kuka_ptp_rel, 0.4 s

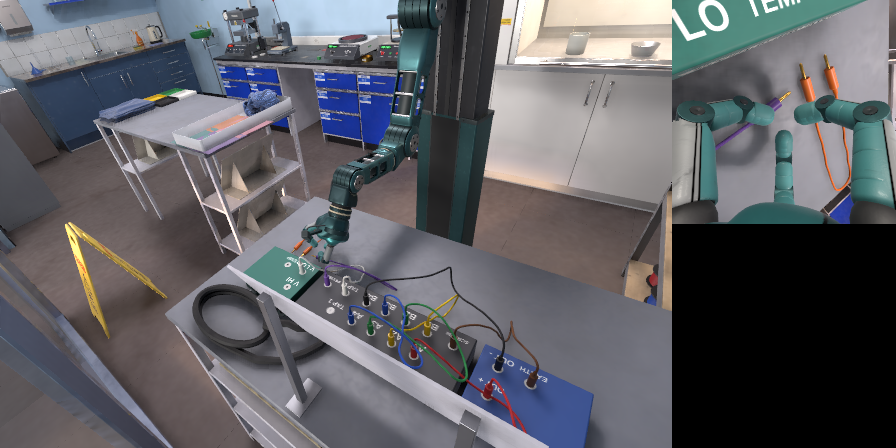R joints -10 13 85 1 -64 127, 540 3 850, 19 -48 -86, -63 -73 26, 23, tips 0 -20 136, 17 10 136, -18 10 137. Torso joints 752. Base. Camera 939 643 1503, -47 -64 -60, -74 66 -12

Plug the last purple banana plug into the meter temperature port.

PTP_REL {A1 -0.48, A2 0.91, A3 -2.71, A4 -1.01, A5 1.73, A6 1.60}
